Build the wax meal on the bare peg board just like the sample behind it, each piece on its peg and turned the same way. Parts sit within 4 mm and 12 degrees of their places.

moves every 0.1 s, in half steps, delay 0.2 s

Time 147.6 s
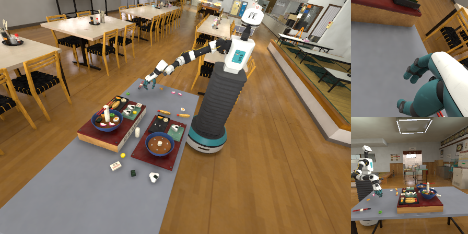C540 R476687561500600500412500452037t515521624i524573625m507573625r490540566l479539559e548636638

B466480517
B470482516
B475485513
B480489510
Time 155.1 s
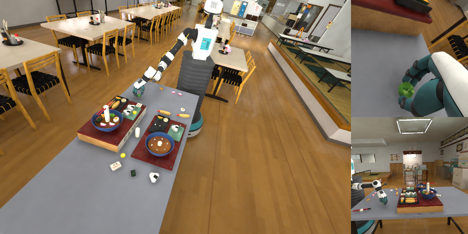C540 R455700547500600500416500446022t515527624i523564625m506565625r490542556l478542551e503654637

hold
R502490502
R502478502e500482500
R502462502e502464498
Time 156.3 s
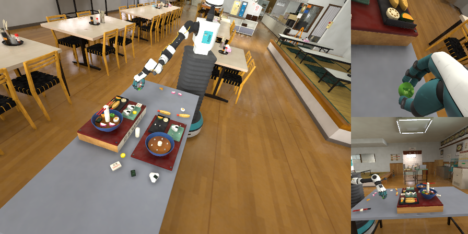C540 R455682547500600500416500446022t514527624i523564625m506565625r490542556l478542551e504637637

R502462502e504456498
R502470502e506460498
Re504476498
hold
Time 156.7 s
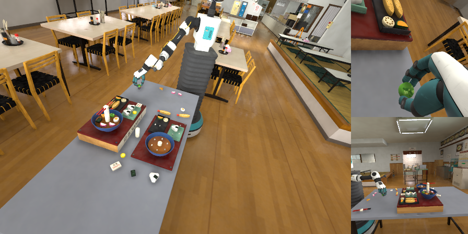C540 R455675547500600500416500446022t514527624i523564625m506565625r490542556l478542551e505628637

R502500502
hold
hold
hold
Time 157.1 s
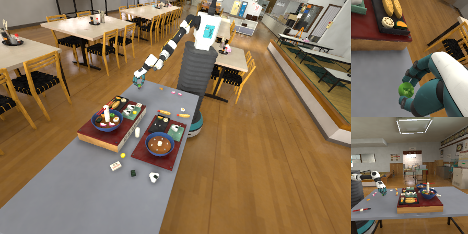C540 R455675547500600500416500446022t514527624i523564625m506565625r490542556l478542551e505627636

B502502499
B506508497
B511516493
B516524489
B522531486
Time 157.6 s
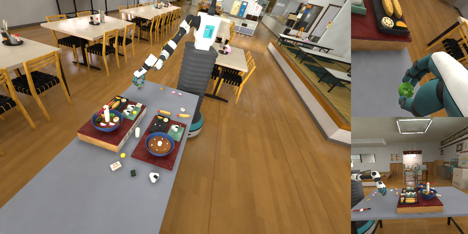C540 R455675547500600500416500446022t514527624i523564625m506565625r490542556l478542551e506627636

Ri499492498m500491496 B527538484
B531544481
B535549479
B537552477
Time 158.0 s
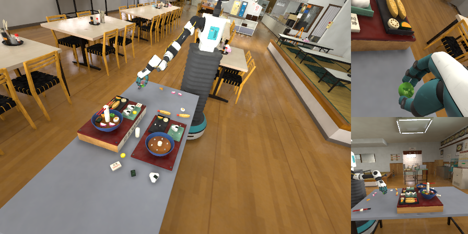C540 R465675544500600500413500450022t514527624i523564625m506565625r490542556l478542551e522627630

B540556475
B542559474
B543560474
B543559474
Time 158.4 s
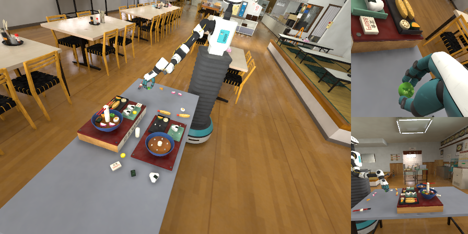C540 R479675539500600500410500456022t514527624i524564625m506565625r490542556l478542551e542627621

B542558474
B541557474
B539554476
B535549479
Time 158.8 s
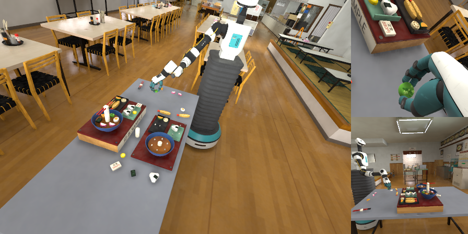C540 R495675532500600500407500463022t514527624i524564625m506565625r490542556l478542551e563627609

B532545480
B527539483
B523533486
B518526489
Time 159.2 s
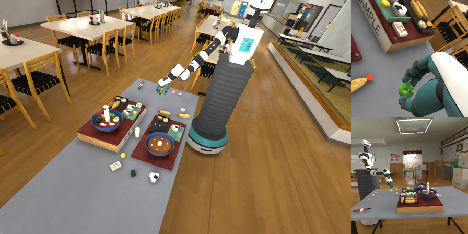C540 R506675526500600500405500468022t514527624i524564625m506565625r490542556l478542551e575627601

B513518492
B507510495
B503503498
B504501498
